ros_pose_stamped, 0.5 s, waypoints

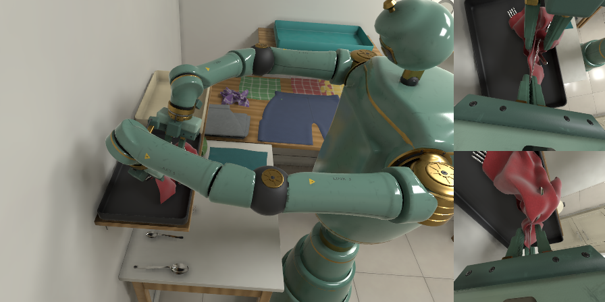R 574 20 427, 18 23 -96, -97 21 -13, 24. L 605 90 422, -7 -44 -89, -91 40 -13, 3. Base. Camera 427 645 1028, 0 -74 -68, -100 -4 5
right_pose: {position: {x: 0.5736, y: 0.0203, z: 0.4267}, orientation: {x: -0.628, y: 0.764, z: 0.031, w: 0.144}}
right_gripper: {position: 0.0240}
left_pose: {position: {x: 0.6051, y: 0.0899, z: 0.4217}, orientation: {x: 0.522, y: -0.821, z: 0.173, w: 0.152}}
left_gripper: {position: 0.0033}
base: {forward: 0.0000, left: 0.0000, turn_left: 0.000}

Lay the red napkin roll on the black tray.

right_pose: {position: {x: 0.5739, y: 0.0200, z: 0.4270}, orientation: {x: -0.630, y: 0.762, z: 0.031, w: 0.145}}
left_pose: {position: {x: 0.6084, y: 0.0859, z: 0.4222}, orientation: {x: 0.491, y: -0.841, z: 0.167, w: 0.153}}
left_gripper: {position: 0.0044}
base: {forward: 0.0001, left: 0.0000, turn_left: 0.000}
